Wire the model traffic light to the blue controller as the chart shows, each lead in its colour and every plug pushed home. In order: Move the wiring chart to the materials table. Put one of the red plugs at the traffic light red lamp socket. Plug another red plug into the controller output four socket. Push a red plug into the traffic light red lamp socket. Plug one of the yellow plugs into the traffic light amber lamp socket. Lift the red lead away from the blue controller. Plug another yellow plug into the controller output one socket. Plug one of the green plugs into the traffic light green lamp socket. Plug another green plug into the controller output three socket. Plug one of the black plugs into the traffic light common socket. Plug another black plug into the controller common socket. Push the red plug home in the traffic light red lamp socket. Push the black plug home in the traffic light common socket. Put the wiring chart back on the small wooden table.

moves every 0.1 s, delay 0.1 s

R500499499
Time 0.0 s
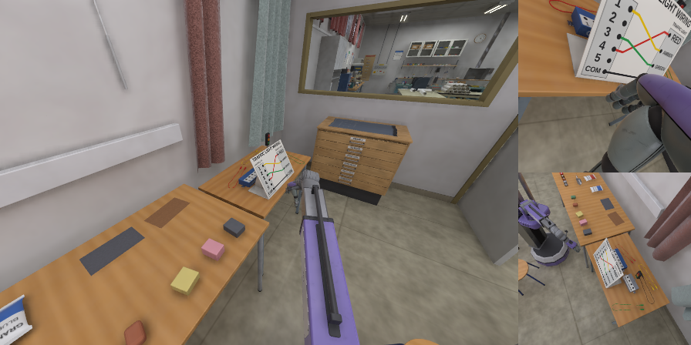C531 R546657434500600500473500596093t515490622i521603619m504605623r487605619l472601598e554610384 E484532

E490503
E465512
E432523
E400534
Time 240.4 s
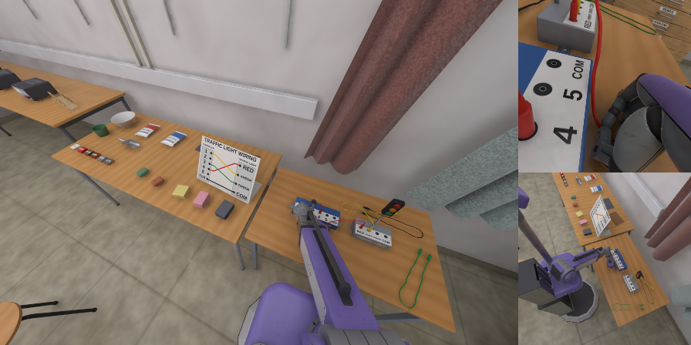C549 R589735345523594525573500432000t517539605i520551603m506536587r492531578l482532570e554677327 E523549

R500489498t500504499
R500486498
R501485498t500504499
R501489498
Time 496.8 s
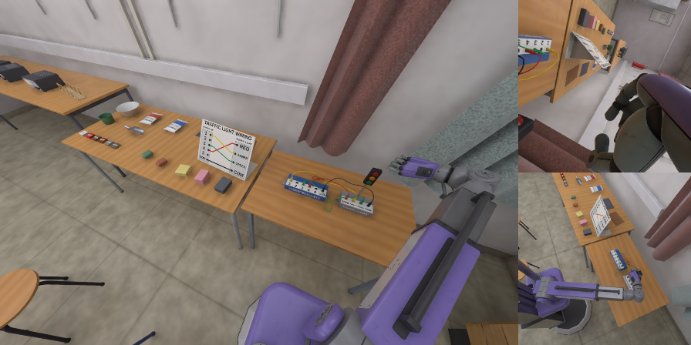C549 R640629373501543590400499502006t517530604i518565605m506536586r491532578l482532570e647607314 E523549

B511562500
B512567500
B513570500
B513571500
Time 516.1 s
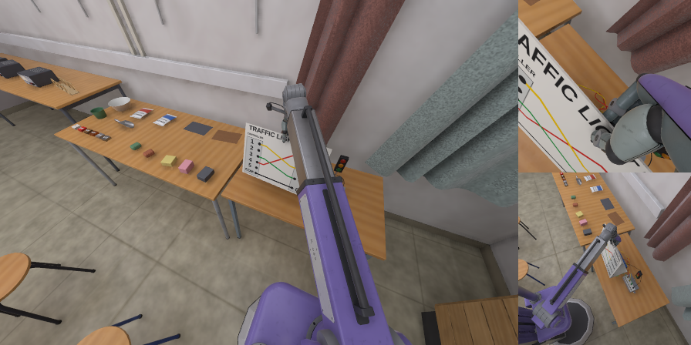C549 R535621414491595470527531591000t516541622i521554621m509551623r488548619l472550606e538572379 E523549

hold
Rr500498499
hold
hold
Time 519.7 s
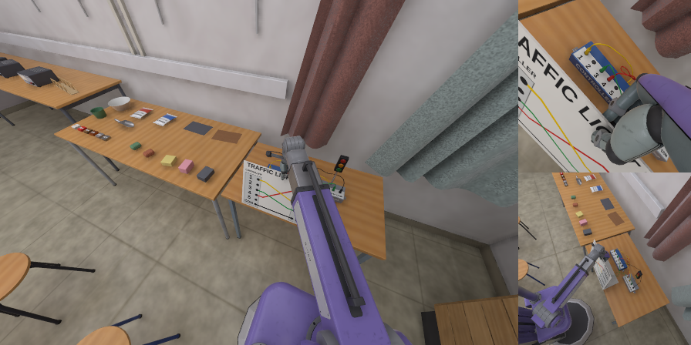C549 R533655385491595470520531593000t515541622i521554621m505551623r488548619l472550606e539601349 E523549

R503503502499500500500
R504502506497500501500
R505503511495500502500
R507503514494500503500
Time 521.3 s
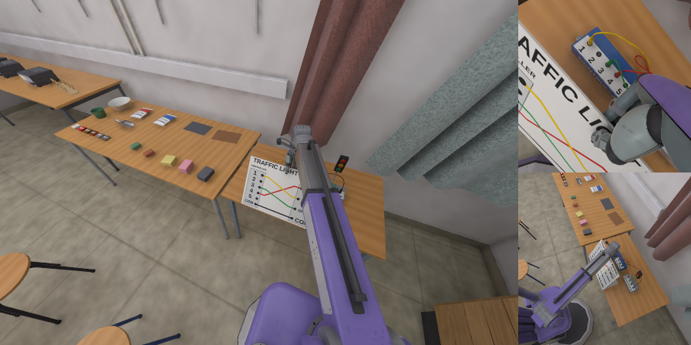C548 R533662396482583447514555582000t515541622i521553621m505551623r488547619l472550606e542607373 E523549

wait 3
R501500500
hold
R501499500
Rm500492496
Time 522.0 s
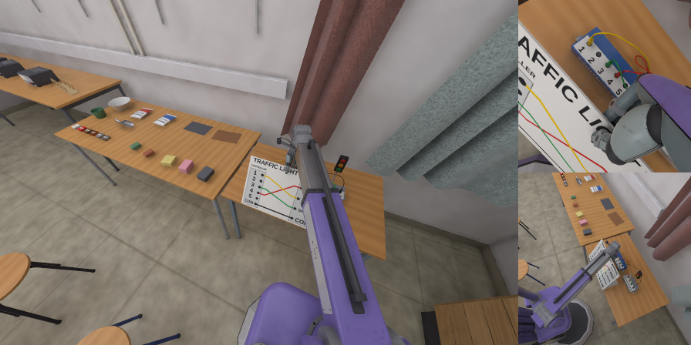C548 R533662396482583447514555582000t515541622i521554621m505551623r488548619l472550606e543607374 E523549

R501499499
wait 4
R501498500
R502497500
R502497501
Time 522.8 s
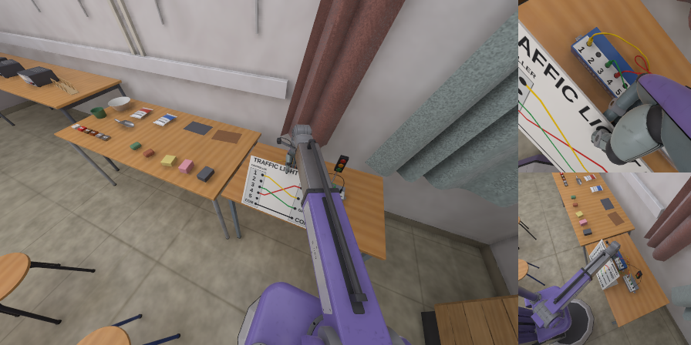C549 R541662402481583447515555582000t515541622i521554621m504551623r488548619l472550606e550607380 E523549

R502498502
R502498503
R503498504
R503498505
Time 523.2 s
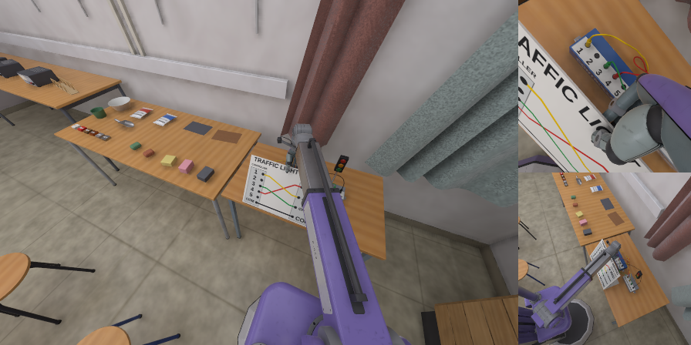C549 R541662403481583448515555582000t515541622i521554621m503551623r488548619l472550606e551607380 E523549

R503498505
R503499505
R504499505m501493497
R504498505
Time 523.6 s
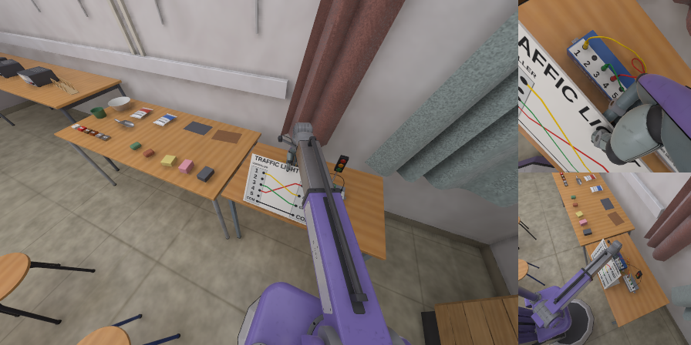C549 R542662406481583447515555582000t515541622i521554621m503551623r488548619l472550606e552607383 E523549

R503498505
R502498505
R502498504
R503498504
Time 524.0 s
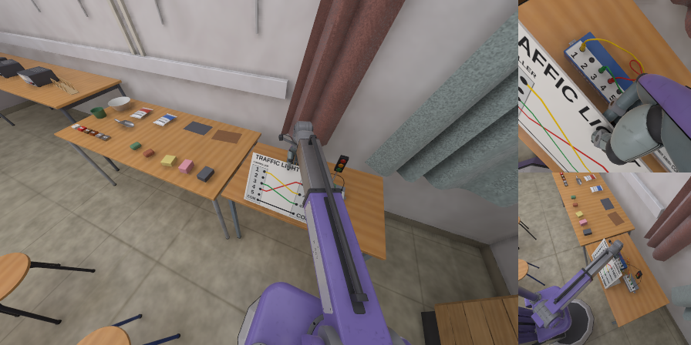C549 R543662408481583447515555582000t515541622i521554621m504551623r488548619l472550606e553607385 E523549

hold
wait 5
R501499499
R501500499
R501500499499500501500
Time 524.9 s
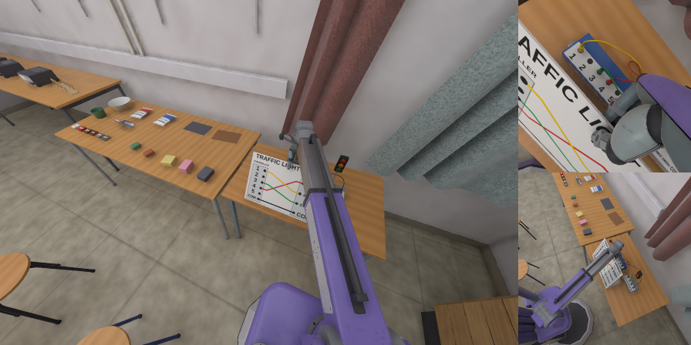C549 R544662409481583448515555582000t515541622i521554621m504551623r488548619l472550606e553607386 E523549

hold
hold
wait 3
R500500498t499518492i499489496m500496498r500498499
Rt501500500i501500500m500499500r500499500
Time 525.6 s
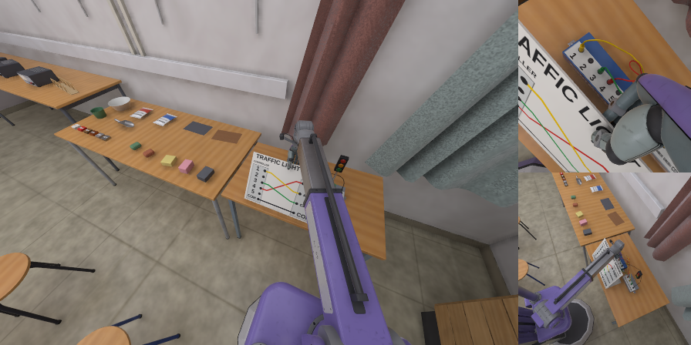C549 R544662409481582447515556581000t515541622i521554621m504551623r488548619l472550606e554607387 E523549

Rt500499500i500501500m500501500r500501500l500501500
hold
Rt499500499i499501500m500502500r500502500l500502500
Ri500501500m500502500r500502500l500502500
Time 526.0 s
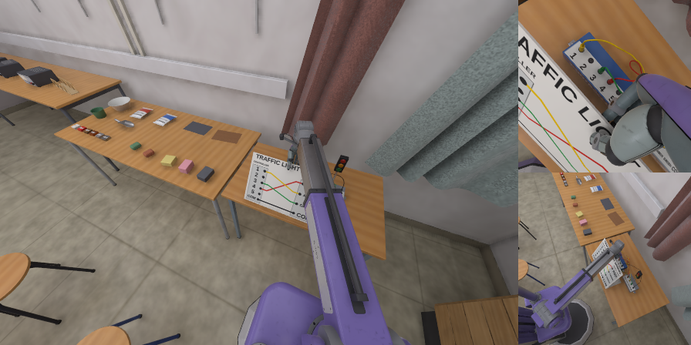C549 R544663409481582447515556581001t516538622i521555621m504552623r488549619l472551606e553607387 E523549

Rt499496499i500505501m500505500r500506500l500505501
Rt499492500i500509502m500510500r500512500l500511501
Rt499489500i500511502m500512500r500515500l500515501
Rt500490501i500510501m500512500r500511500l500511501
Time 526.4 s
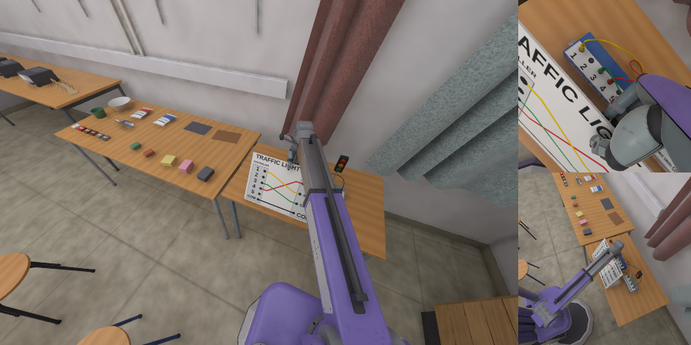C549 R544663409481582447515556581012t515533622i521562623m504560623r488557619l472559608e553607387 E523549

Rt500490500i500510500m500511499r500510500l500509500
Rt500490500i500510499m500511499r500510500l500511499
Rt500489500i500511500m500511500r500511500l501511499
Rt500488500i500511499m501511500r499513500l501513498
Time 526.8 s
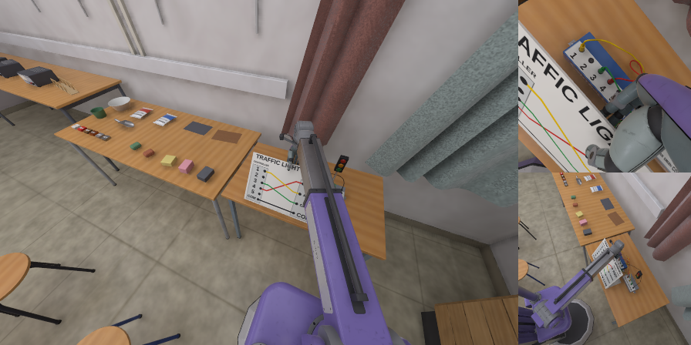C549 R544663409481582447515556581038t515521622i521574623m503574623r488571619l472573608e553607387 E523549

Rt500490500i500509500m501510500r499513500
Rt500494500l500508498
Rm500503500
hold
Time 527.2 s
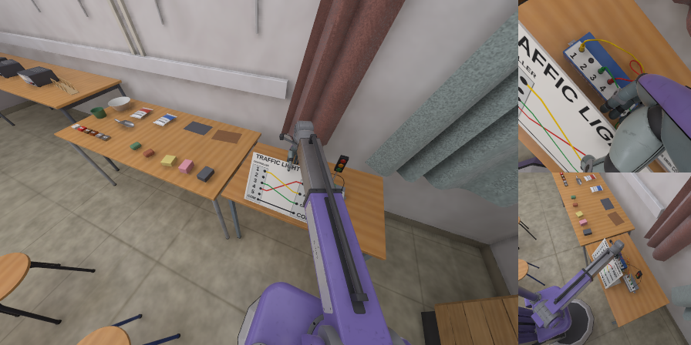C549 R544663409481582447515556581059t515510622i521585623m504585623r487585620l473584606e553607387 E523549

hold
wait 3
R501495501
R503490504
R505482509
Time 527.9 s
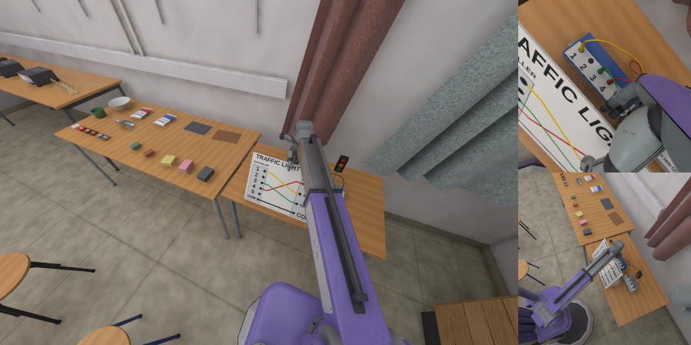C549 R544662410481582447515556581060t515510622i521585623m504585623r487586619l473586605e553607387 E523549

R506476514
R506470518
R507468518
R510470514501502499500
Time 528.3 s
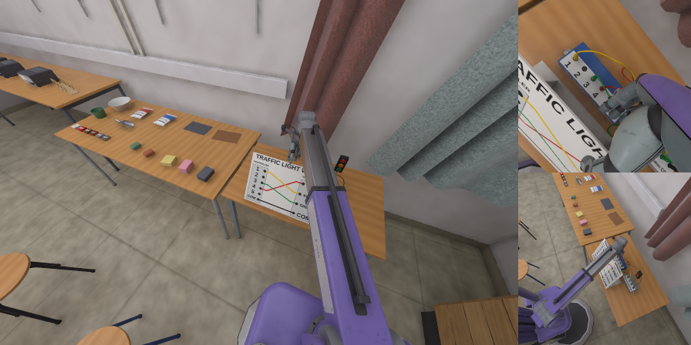C549 R546653415481582447515556581060t515510622i521585623m504585623r487586619l473586605e555600392 E523549

R514474505503504497500
R517477497505506496500
R518479493505508495500
R518480491505508494500
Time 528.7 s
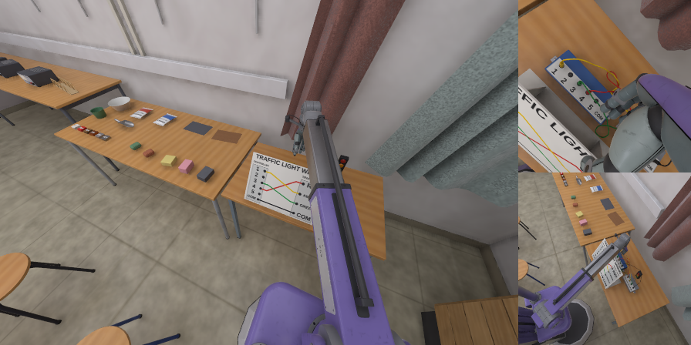C549 R551643418481585451522552583060t515510622i521585623m504585623r487586619l473586605e558591394 E523549

R518480492505508494500
R520481490505507495500
R524483489503506497500
R527484486502503498500
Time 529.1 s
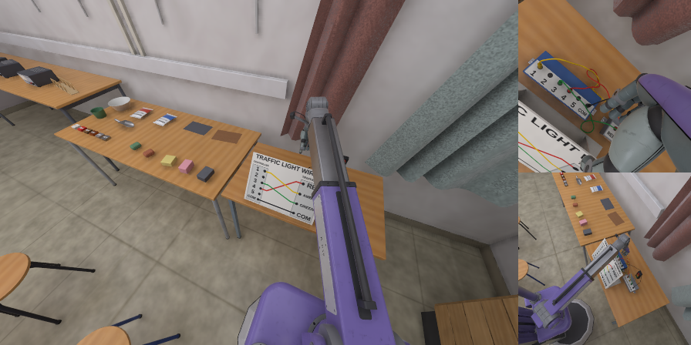C549 R559637415482589459534545583060t515510622i521585623m504585623r487586619l473586605e560585387 E523549

R529486485
R530486483500500499500
R531486482
R530486482
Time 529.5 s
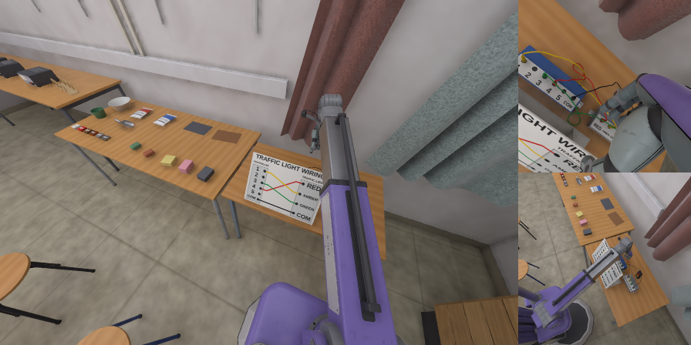C549 R570631410483590460536543583060t515510622i521585623m504585623r487586619l473586605e568580381 E523549

R531486483
R531486483
R531486483
R528488484
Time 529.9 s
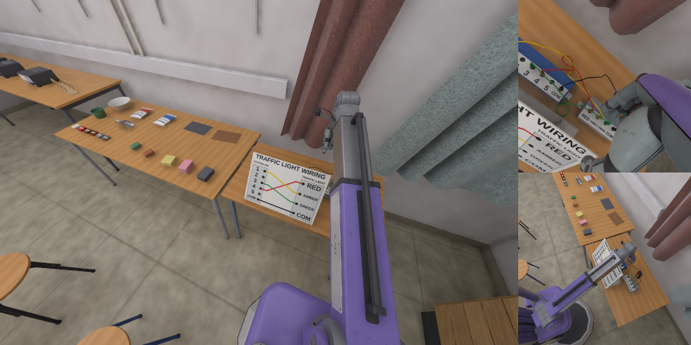C549 R581626403483590460536543583060t515510622i521585623m504585623r487586619l473586605e578576376 E523549

R522490487
R514493491
R507496495
hold
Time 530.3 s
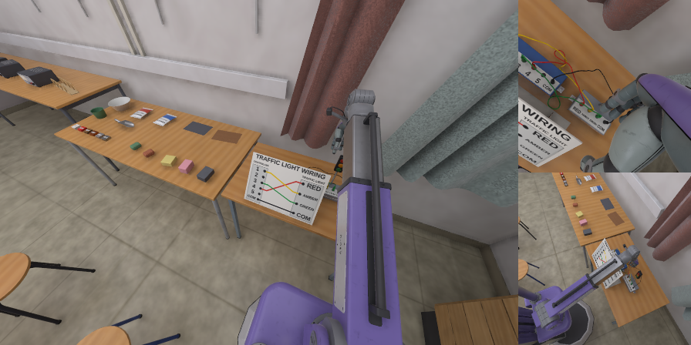C549 R589623399483590460536543583060t515510622i521585623m504585623r487586619l473586605e585573372 E523549

hold
hold
hold
hold
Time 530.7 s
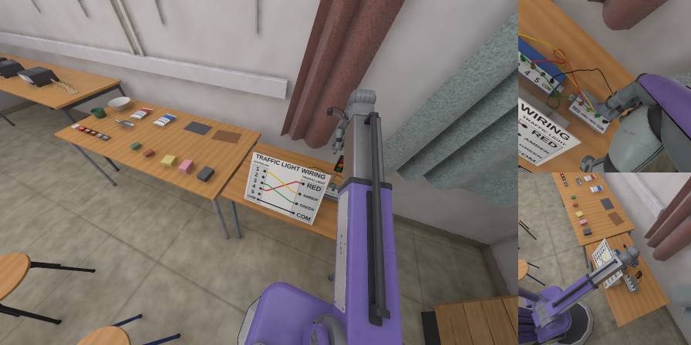C549 R589623399483590460536544583060t515510622i521585623m504585623r487586619l473586605e585573371 E523549

hold
hold
hold
hold
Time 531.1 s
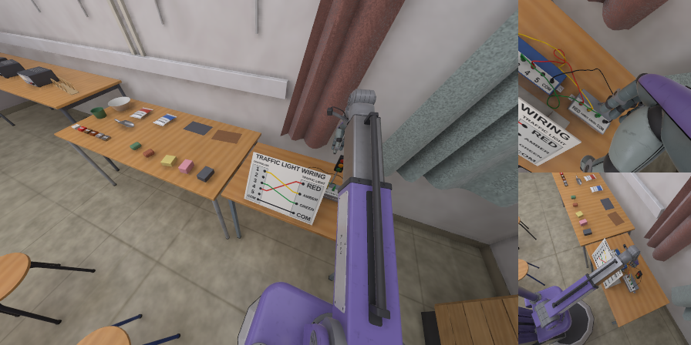C549 R589623399483590460536544583060t515510622i521585623m504585623r487586619l473586605e585573371 E523549

done
